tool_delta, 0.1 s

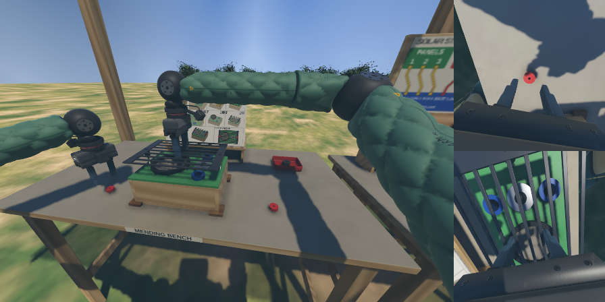R -158 227 484, 0 100 0, -15 0 -99, 54. L -454 332 472, 0 100 0, 43 0 90, 46. Camera 397, 0 42 91, 100 0 0

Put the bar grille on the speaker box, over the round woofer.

R500500515500500500482 L500500500
